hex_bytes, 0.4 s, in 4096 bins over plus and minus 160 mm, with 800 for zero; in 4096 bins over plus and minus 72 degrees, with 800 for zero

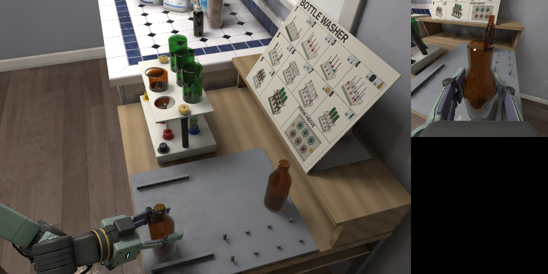R -82 686 408, 77 39 51, 56 -2 -83, 56. Base. Camera 1582, 0 70 71, 100 -1 0

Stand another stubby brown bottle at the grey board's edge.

8008008008008008005B7800800800
